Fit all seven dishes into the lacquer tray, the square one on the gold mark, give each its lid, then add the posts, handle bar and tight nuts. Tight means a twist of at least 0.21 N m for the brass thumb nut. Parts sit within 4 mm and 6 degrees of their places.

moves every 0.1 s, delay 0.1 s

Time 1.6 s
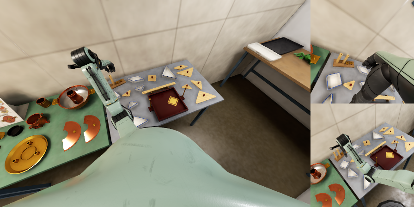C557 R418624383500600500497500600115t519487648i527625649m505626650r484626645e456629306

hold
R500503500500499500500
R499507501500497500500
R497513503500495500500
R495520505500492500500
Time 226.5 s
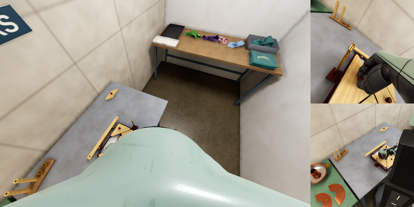C557 R433694272499600501410498543006t519544648i531569650m508568649r487551568e541652228

R501503500
hold
hold
hold
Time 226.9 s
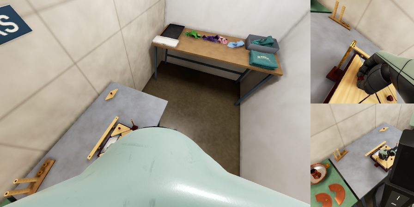C557 R434696271497600501410497543006t519544648i531569650m508568649r487551568e543651227

hold
hold
R500502500
R500504500500501500500
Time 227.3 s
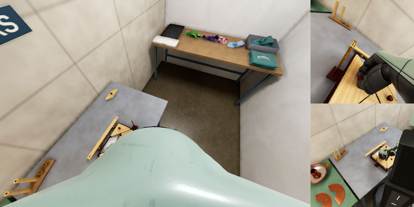C557 R434696271497600501410497543006t519544648i531569650m508568649r487551568e543651227

R501505500
R501505499
R500505499
R500503499
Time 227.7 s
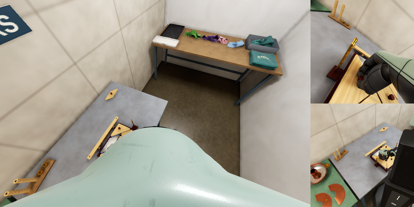C557 R434697271497600501410497544006t519544648i531569650m508568649r487551568e543650227

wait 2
Rt502509497i498493498m500496499
Rt501500500i500500501m500499500
Rt500499500i500501500m500501500
hold
Rt500499500i500501499m500502500
hold
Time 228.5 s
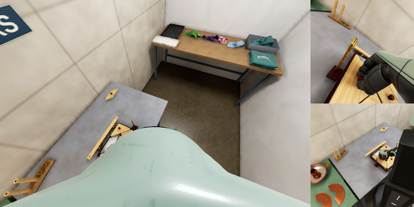C557 R434697271497600501410497544009t519542648i532571650m508569649r487551568e543650227

R500503499t500494500i500504500m500506500r500500501
Rt501489501i500509500m500511500r500498505
Rt501485501i499509500m501513500r500499506
Rt502484501i499505500m501506500r500499506
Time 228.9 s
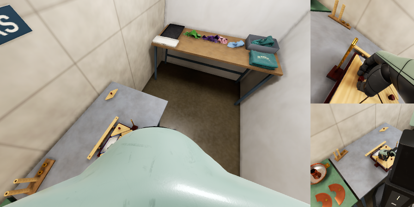C557 R434697271497600501410497544020t519539647i532578650m508578650r487550571e543650227

Rt501486501m500501500r500499506
Rt501488501m500498500r500499505
Rt501491502r500499504
hold
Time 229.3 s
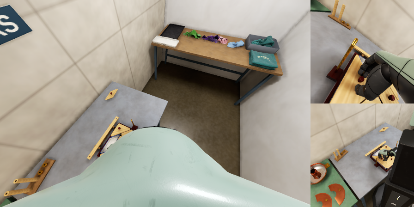C557 R434697271497600501410497544033t520529647i531581650m508581650r487549578e543650228

hold
Rt500494502
Rt500495502
R501502499t500500501i500499499
R501497500i500501500m500501500
R500489500
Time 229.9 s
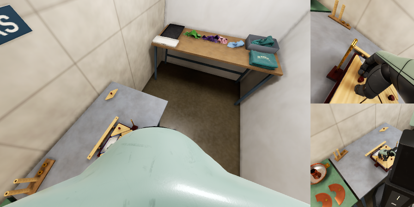C557 R434697271497600501410497544032t520530649i531581650m508581650r487548579e543651228

R499479501t500501499
R496475508500502500500
R490476520500506499500
R482481532500509499500
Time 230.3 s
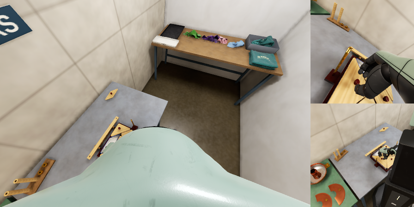C557 R433689273497600501411497545033t520530649i531582650m508582650r487548579e540652228

R477489541500511498500
R477493544500512498500
R478492543500512499500
R480492543500511499500
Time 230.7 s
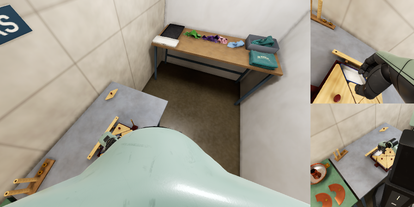C557 R425683289499600500419499559033t520530648i531582650m508582650r487548579e521659233

R481493544500509499500
R483495545501508499500
R487498546501507500500
R490499546501505500500
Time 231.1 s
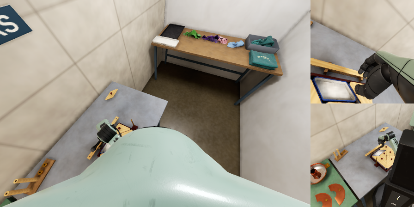C557 R417681308501600500428501570033t520530648i531582650m508582650r487548579e502662244

R490499546501504500500
R489498546501504500500
R488498546501504500500
R487498547501503500500
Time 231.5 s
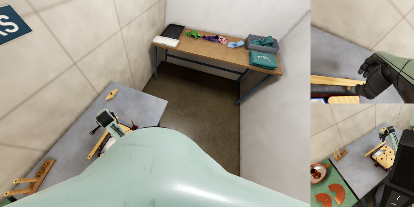C557 R412680328501600499434501575033t520530648i531582650m508582650r487548579e489661255

R487496547501503500500
R487495547501504501500
R487496548501504501500
R486498547501503500500
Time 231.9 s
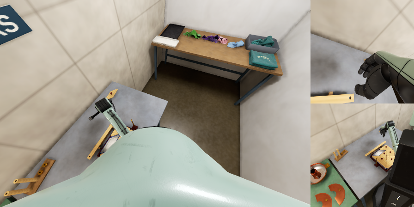C557 R407679347501600499437501578033t520530648i531582650m508582650r487548579e479657269

R485499546502503500500
R485500545502504501500
R486499544501504501500
R486498545501504500500
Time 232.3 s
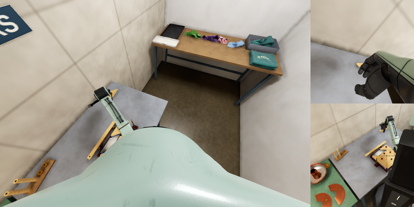C557 R401678370501600499442501581033t520530648i531582650m508582650r487548579e470649284

R485498546501503500500
R485497546502503501500
R487496545502504501500
R489496542501504501500
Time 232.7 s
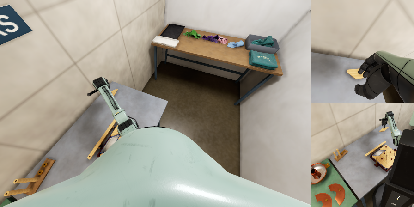C557 R395677390501600499446501584033t520530648i531582650m508582650r487548579e461638299

R490497538501503501500
R490499533502502501500
R492499528502502500500
R494498522
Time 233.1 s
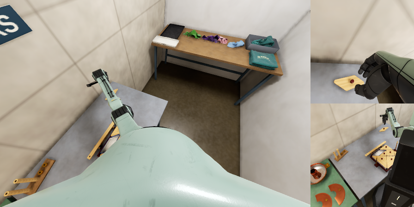C557 R391675405501600499450502587033t520530648i531582650m508582650r487548579e455623312

R495498515501501501500
R497500508501501501500
hold
R499501500
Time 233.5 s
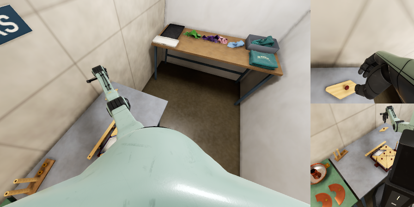C557 R388675415501600500452501588033t520530648i531582650m508582650r487548579e452614318

hold
hold
R500501500
R500505500e500506499
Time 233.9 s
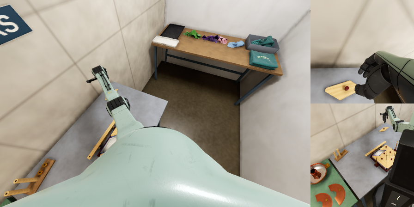C557 R388675415501600500452500588033t520530648i531582650m508582650r487548579e452614318

R500512500e500514500
R500520500e500521500
R500525500e500523500
R500529500e500522500
